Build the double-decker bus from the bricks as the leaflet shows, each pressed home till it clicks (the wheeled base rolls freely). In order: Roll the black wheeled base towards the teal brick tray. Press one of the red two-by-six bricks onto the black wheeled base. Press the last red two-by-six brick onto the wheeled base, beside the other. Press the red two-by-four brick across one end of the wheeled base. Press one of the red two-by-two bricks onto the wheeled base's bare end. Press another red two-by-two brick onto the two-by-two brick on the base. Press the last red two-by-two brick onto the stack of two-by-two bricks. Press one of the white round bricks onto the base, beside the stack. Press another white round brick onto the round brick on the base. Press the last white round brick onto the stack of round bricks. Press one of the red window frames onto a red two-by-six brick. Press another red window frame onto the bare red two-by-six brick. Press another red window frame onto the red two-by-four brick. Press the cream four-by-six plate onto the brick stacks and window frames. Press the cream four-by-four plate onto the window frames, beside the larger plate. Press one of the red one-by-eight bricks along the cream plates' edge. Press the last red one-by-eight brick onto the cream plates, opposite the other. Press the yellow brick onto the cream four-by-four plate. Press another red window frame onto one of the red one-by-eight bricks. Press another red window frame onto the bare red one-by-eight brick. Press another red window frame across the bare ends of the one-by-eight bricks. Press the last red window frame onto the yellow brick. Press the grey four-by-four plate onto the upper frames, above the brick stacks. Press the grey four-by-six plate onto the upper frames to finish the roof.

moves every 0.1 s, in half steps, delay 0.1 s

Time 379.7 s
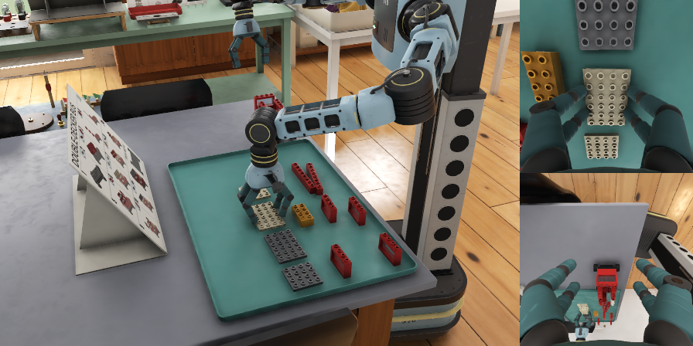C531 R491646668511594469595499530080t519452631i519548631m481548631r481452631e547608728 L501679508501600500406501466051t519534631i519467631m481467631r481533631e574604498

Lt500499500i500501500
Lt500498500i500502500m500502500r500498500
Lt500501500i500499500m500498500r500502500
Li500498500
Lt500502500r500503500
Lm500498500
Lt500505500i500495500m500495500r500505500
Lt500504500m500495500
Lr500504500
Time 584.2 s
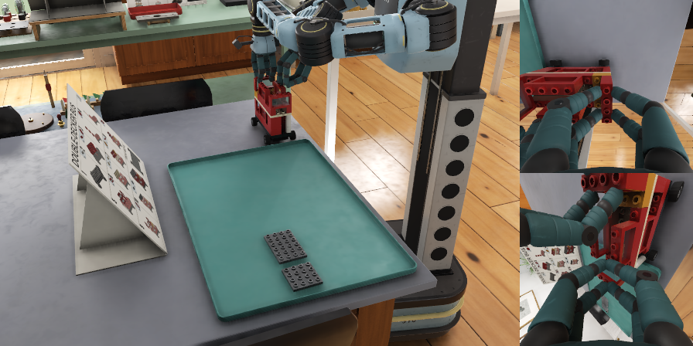C531 R516642614442570458569570521000t519495631i519505630m481507631r481496631e540621711 L502646636502600498471502596008t518512630i519488630m481488630r481513630e534598568

L501502498t500503500i500497500m500497500r500503500
Lt500504500i500496500m500496500r500504500
R501504498
hold
Lt500502500i500498500m500497500
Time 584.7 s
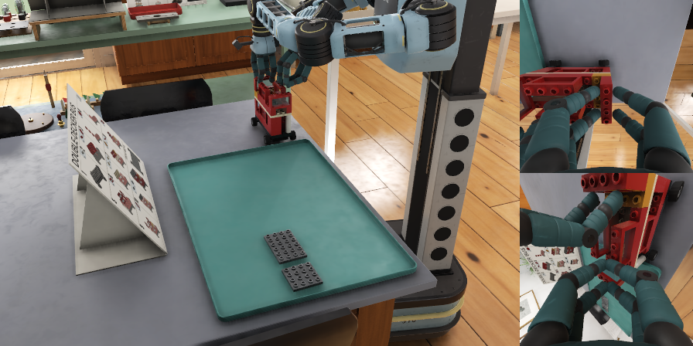C531 R516642613442570458569570521000t519495631i519505630m481507631r481496631e540621711 L502647636502600499470502596018t518517630i519483630m481484630r481518630e534598568

Lt500502501i500498501m500497501r500502501
Lt500502501i500498501
Lt500502501i500498501m500498501r500502501
Lm500498500
Li500499500
Lr500501500
hold
L503488499
L503468499
L485450495
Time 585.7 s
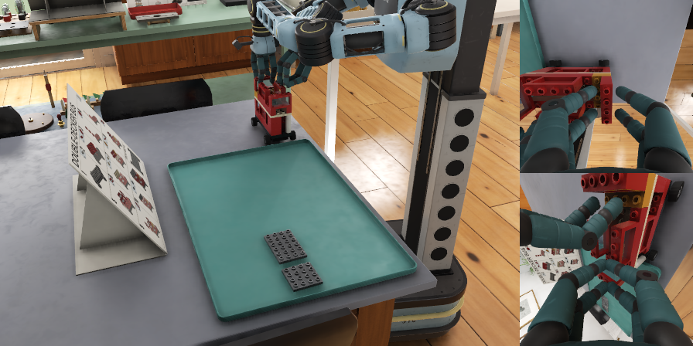C531 R516642613442570458569570521000t519495631i519505630m481507631r481496631e540621711 L502646636502600499470502595024t518520631i519480631m481479631r481520631e534598568

L451444487
L416454477
L391470468
L396486449
L422496416
